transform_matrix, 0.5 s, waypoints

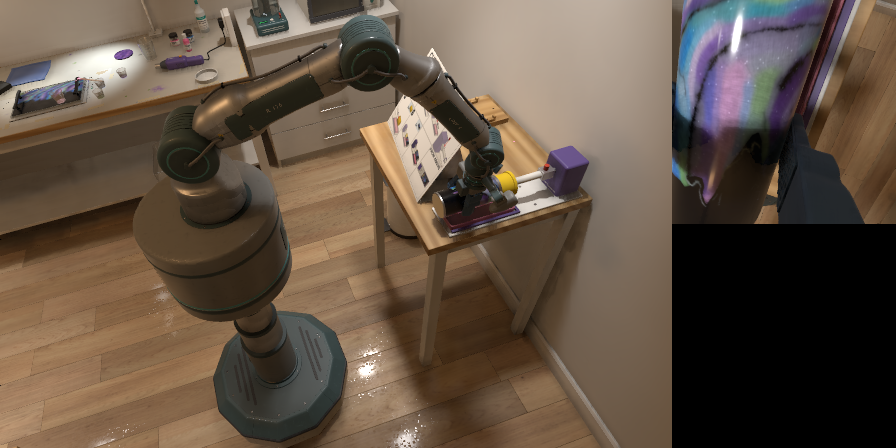R 664 -126 911, 3 14 -99, -4 -99 -14, 75. Base. Camera 124 -820 1843, 15 64 -75, 94 -34 -10
matrix: 0.999 -0.044 0.025 0.664 -0.047 -0.989 0.139 -0.126 0.019 -0.140 -0.990 0.911; gripper: 0.075
base: 0.000 0.000 0.000

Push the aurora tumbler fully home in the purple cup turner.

matrix: 0.999 -0.043 0.027 0.677 -0.047 -0.989 0.142 -0.127 0.021 -0.143 -0.989 0.912; gripper: 0.065
